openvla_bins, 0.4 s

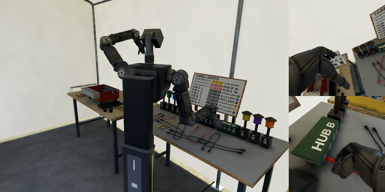R 614 268 1612, 17 68 71, 53 55 -65, 0, tips 14 30 90, 16 45 91, 6 38 53, -9 36 47, -19 35 42. L -28 -399 1806, 0 96 28, -48 25 -84, 81, tips 13 10 103, 18 -89 104, 3 -90 105, -11 -90 102, -24 -88 86. Base. Camera 1570, 0 -96 -28

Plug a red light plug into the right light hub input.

126 129 127 128 128 128 1 128 127 128 128 129 129 128 128 128 128 128 128 128 128 128 128 128 128 128 128 128 255 128 128 128 128 128 128 128 128 128 128 128 128 128 128 128 128 128 128
